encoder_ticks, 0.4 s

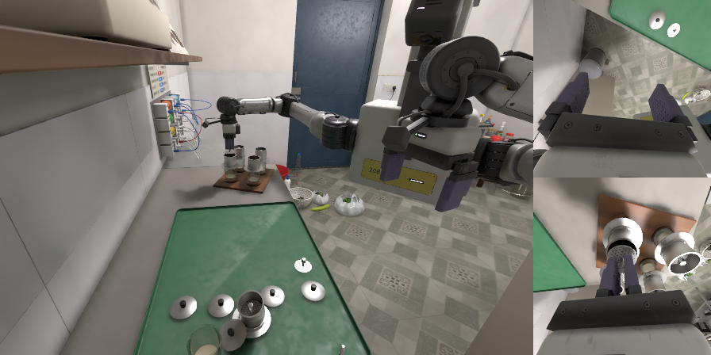R joints 81 125 -77 111 -83 93 -150, 160 -664 985, 0 0 -100, -69 -72 0, 10. L joints 110 25 -80 96 111 -106 45, 475 71 1153, 0 0 -100, -52 -86 0, 94. Torso joints 241. Base. Camera 904 82 1329, -73 -53 -43, -60 80 2
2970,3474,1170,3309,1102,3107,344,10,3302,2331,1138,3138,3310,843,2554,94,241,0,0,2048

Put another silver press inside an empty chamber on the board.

2969,3472,1153,3309,1096,3090,344,0,3302,2331,1138,3138,3310,843,2555,94,241,0,0,2048
